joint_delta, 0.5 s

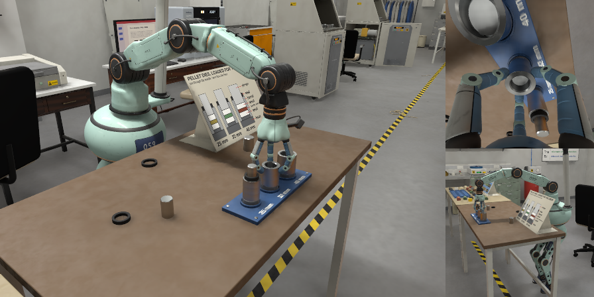R joints 6 55 47 1 70 49, 661 -64 82, 0 1 -100, 57 -82 -1, 45, tips 0 -29 146, 27 15 146, -28 15 146. Torso joints 282. Base. Camera 1091 -843 511, -56 73 -39, 79 61 0

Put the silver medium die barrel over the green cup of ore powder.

R500502500500497500510t500495500i505502500m495502500 B500500500
